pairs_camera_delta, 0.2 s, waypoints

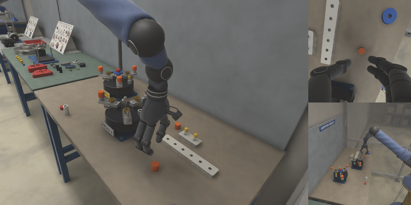R -3 138 650, -7 87 48, -60 35 -72, 45, tips 0 -34 177, 15 33 178, -15 33 178. Base. Camera 540, 5 -88 -48

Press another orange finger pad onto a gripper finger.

position x=+9 y=+38 z=+7 rotation rx=+0.2 ry=+1.0 rz=-0.5 grip=+1 thumb thumb_x=+0 thumb_y=+0 thumb_z=+0 index index_x=+0 index_y=+0 index_z=+0 middle middle_x=+0 middle_y=+0 middle_z=+0 | base forward=+0 left=+0 turn_left=+0.0
